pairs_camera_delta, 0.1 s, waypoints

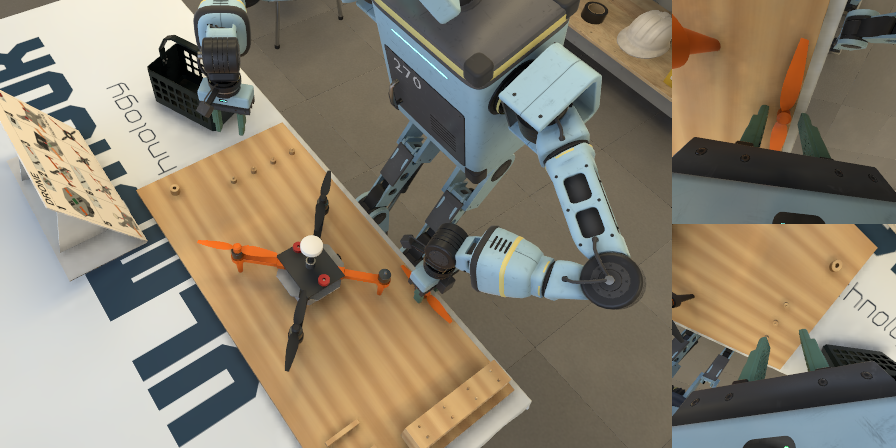R -243 -223 1304, -7 55 83, -98 -17 3, 42. L 211 157 1314, -6 55 84, 81 -47 36, 42. Base. Camera 1946, 7 -55 -83

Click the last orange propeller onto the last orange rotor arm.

R: position x=+0 y=+0 z=+0 rotation rx=+0.4 ry=+0.4 rz=-0.3 | L: position x=+0 y=+0 z=+0 rotation rx=+0.4 ry=+0.0 rz=+0.6 grip=-40 | base forward=+0 left=+0 turn_left=+0.0
